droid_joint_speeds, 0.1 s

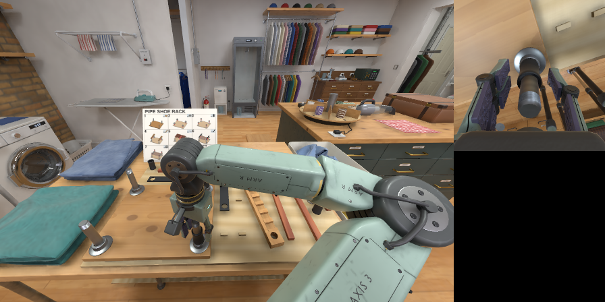R joints 81 108 -63 139 -58 93 -79, 499 -25 94, 0 0 -100, -62 -79 0, 54. Torso joints 617. Base. Camera 241 -28 509, 81 -26 -52, -31 -95 0

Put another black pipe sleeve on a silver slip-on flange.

[0.00, 0.02, 0.06, -0.04, 0.06, 0.04, -0.01, 0.55, 0.000, 0.000, 0.000, 0.00]
